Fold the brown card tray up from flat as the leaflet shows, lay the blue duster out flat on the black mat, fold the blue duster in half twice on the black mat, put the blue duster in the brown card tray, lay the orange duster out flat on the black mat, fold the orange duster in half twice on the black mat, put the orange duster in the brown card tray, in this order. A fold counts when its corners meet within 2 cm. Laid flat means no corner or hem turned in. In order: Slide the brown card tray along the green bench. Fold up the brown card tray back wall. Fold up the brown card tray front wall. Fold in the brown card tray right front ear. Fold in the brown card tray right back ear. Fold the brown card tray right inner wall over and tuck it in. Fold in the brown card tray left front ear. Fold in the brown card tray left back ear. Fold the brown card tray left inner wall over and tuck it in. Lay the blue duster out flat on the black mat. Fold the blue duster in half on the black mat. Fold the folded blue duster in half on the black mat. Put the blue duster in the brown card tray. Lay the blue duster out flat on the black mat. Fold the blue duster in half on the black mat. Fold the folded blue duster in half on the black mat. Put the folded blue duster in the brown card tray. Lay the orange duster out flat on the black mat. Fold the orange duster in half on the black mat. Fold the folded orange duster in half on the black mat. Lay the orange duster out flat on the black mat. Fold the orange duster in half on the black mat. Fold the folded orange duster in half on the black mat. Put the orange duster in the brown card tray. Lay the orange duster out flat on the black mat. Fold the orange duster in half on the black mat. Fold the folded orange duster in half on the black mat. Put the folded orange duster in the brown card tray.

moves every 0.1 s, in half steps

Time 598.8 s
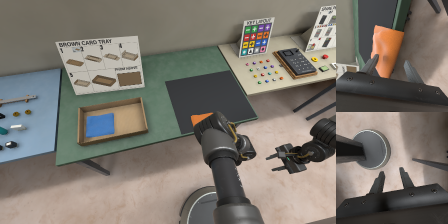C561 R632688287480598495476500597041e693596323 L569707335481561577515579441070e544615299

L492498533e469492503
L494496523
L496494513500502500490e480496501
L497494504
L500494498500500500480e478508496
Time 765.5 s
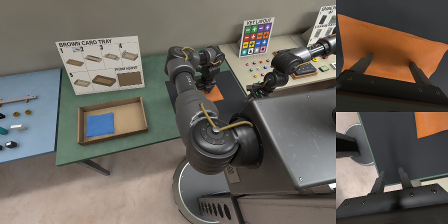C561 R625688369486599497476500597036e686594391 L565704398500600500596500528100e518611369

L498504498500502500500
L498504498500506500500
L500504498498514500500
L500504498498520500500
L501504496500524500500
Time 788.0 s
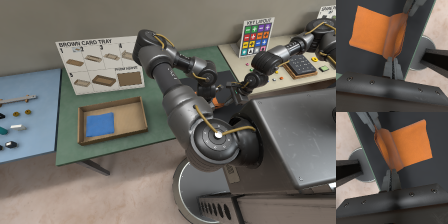C561 R591682366473596503486493599002e659595395 L562684359522596514533507406003e491593365

R509512459510494502500 L508510463510508504500
R509526457510494502500 L508524463510506504500
R509538459510492502500 L508534465510506504500
R508546463510492502500 L508540467510506502500
R509548469510492502500 L507542471510508502500
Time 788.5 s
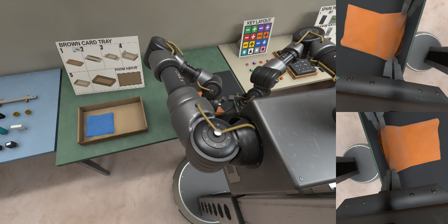C561 R593690356471595510480484597002e652603394 L564691350521595521527515405003e500601367

R507546473510494502500 L504542474510508504500
R506544477510494502500 L505538481510506504500
R505534485 L504530487
R503522492 L503520492
R503510496
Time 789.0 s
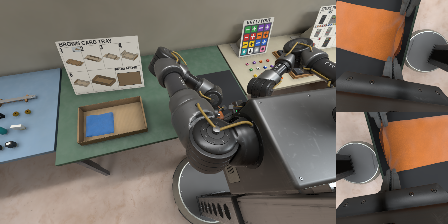C561 R594698352470594513477479595002e651614391 L565698346520595525523520405003e505611366

R500504498
L498500500
hold
hold
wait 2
R500498500496500497500 L500492502498500500500
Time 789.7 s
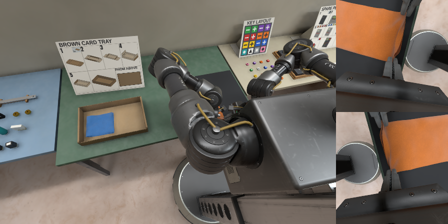C561 R594699352470594513477479595002e651614391 L565699346520595525524520405003e504612366

R500496500493500495508 L499486504492500499500
R501498496492500490500 L499480506488500498500
R501500492490502488520e477480502 L499478508487500496500
R502502488488502486500 L496476510487502496500e461466493
R502498488488502486518 L496476511487500496500
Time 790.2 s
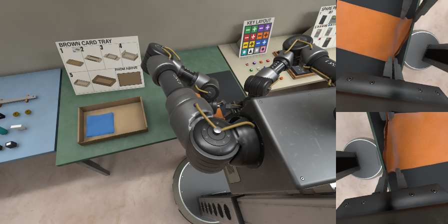C561 R595699351478597506477488597022e647611391 L564694348522596517524511403003e498606365

R504496487488500486500 L496482510487500496500
R506494489492500488509 L498484510489500496500
R505492493494500489500 L499490506
R505488495496500489503 L499494504
R502486498497500491500
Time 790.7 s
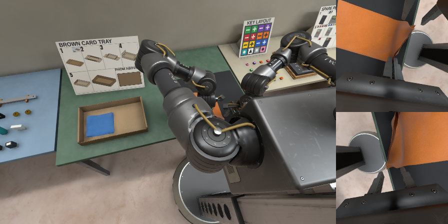C561 R596697349488599499476498597046e642607392 L564691350525596509524503403003e492601364

R500488500497500493500
R500492502
R499494504498500498500
hold
hold
